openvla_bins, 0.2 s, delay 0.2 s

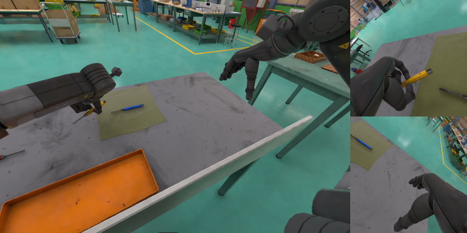R 185 -95 414, -6 73 69, -39 -65 65, 96, tips 15 -12 123, 21 106 124, 4 106 125, -13 107 122, -28 104 102. L -335 -17 549, -13 68 72, 93 34 -15, 1, tips 18 -35 105, 20 -57 108, 6 -45 62, -10 -42 56, -22 -42 51. Base. Camera 428, 6 -72 -69

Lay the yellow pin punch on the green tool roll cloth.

128 128 128 128 128 128 255 128 128 128 128 128 128 128 128 128 128 128 128 128 128 128 155 123 136 127 157 162 0 128 128 128 128 128 128 128 128 128 128 128 128 128 128 128 128 128 128
